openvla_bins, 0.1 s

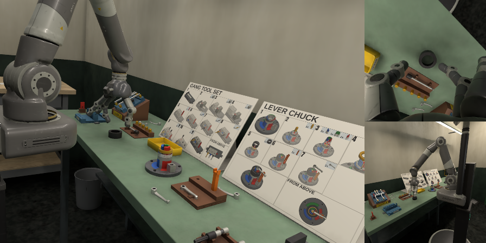R -285 -7 1202, -11 97 23, -93 -18 33, 76, tips 0 -55 176, 30 123 158, 0 44 178, -30 123 158. Base. Camera 390, 12 -96 -24

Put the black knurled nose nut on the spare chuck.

126 131 130 128 128 128 128 128 129 128 128 128 128 128 128 128 128 128 128 128 128 128
